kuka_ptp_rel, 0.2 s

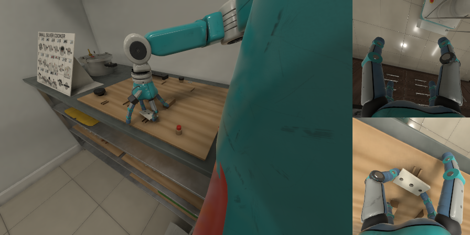R joints 37 63 -53 109 67 -81 71, 391 -336 31, -1 0 -100, 93 -37 -1, 65, tips 0 -39 123, 79 0 120, 0 39 123, -84 0 118. L joints 61 81 -70 139 -98 79 -48, 301 298 151, 0 0 -100, -50 -87 0, 126, tips 0 73 123, 73 0 123, 0 -73 123, -73 0 123. Torso joints 508. Base. Head -60 38. Camera 119 -75 294, 39 -68 -62, -87 -50 0

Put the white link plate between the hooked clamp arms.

R: PTP_REL {A1 0.22, A2 -0.54, A3 -0.15, A4 0.31, A5 -0.30, A6 -0.39, A7 0.74}
R: GRIP(49.8)
